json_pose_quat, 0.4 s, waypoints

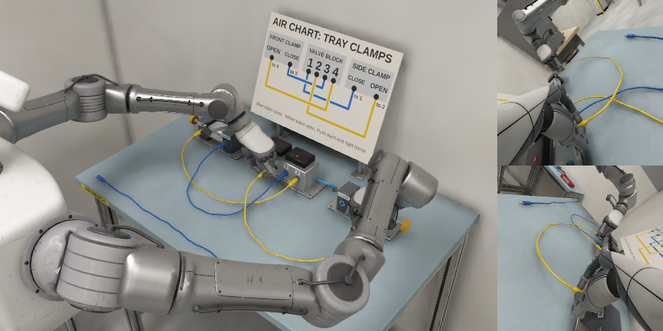R 740 -311 53, 17 1 -99, 0 100 1, 0, tips 18 41 122, 20 62 123, 7 48 68, -11 47 60. L 741 20 54, 19 0 -98, 0 100 0, 0, tips 18 -43 122, 19 -63 123, 7 -48 68, -11 -47 60. Base. Camera -166 -793 1021, 57 55 -61, 67 -74 -3
{"right": {"position": [0.740, -0.311, 0.053], "rotation": [0.085, 0.002, 0.996, 0.003], "gripper": 0.000, "thumb": [0.018, 0.041, 0.122], "index": [0.020, 0.062, 0.123], "middle": [0.007, 0.048, 0.068], "ring": [-0.011, 0.047, 0.060]}, "left": {"position": [0.741, 0.020, 0.054], "rotation": [0.094, -0.001, 0.996, -0.001], "gripper": 0.000, "thumb": [0.018, -0.043, 0.122], "index": [0.019, -0.063, 0.123], "middle": [0.007, -0.048, 0.068], "ring": [-0.011, -0.047, 0.060]}, "base": [0.000, 0.000, 0.000]}

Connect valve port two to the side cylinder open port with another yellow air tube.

{"right": {"position": [0.752, -0.311, 0.048], "rotation": [0.085, 0.002, 0.996, -0.001], "thumb": [0.021, 0.062, 0.112], "index": [0.023, 0.044, 0.112]}, "left": {"position": [0.755, 0.020, 0.048], "rotation": [0.093, -0.001, 0.996, -0.002], "thumb": [0.020, -0.061, 0.114], "index": [0.022, -0.047, 0.115], "middle": [0.007, -0.048, 0.067], "ring": [-0.011, -0.047, 0.059]}}
